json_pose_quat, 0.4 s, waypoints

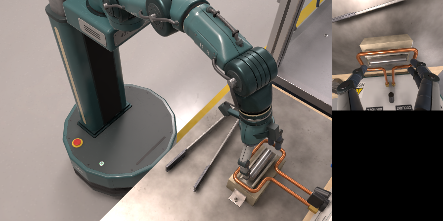R 686 -171 86, 31 1 -95, 4 100 3, 84, tips 0 -49 122, 10 52 123, -10 48 123. Camera 780 -579 753, -39 45 -81, 75 66 0
{"arm": {"position": [0.686, -0.171, 0.086], "rotation": [0.157, 0.021, 0.987, 0.011], "gripper": 0.084, "thumb": [0.000, -0.049, 0.122], "index": [0.010, 0.052, 0.123], "middle": [-0.010, 0.048, 0.123]}}

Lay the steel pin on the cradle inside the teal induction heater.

{"arm": {"position": [0.675, -0.174, 0.116], "rotation": [0.155, 0.020, 0.988, 0.010], "gripper": 0.086, "thumb": [0.000, -0.051, 0.122], "index": [0.010, 0.051, 0.124], "middle": [-0.010, 0.050, 0.123]}}
